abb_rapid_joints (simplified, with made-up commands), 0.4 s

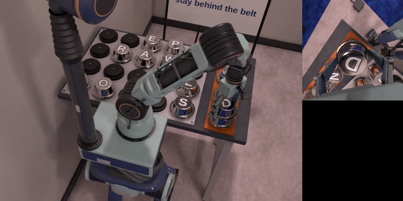R joints 93 36 51 122 -43 42 -68, 285 -315 81, 0 -1 -100, -81 59 0, 116. Torso joints 359. Base. Camera -604 -212 1127, 62 15 -77, 27 -96 3
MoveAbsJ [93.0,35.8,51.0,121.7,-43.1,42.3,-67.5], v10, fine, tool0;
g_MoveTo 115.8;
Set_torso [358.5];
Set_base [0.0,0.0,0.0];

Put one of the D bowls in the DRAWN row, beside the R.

MoveAbsJ [86.8,32.9,51.9,126.6,-42.8,39.7,-56.7], v150, fine, tool0;
g_MoveTo 108.5;
Set_base [-0.2,0.0,0.0];
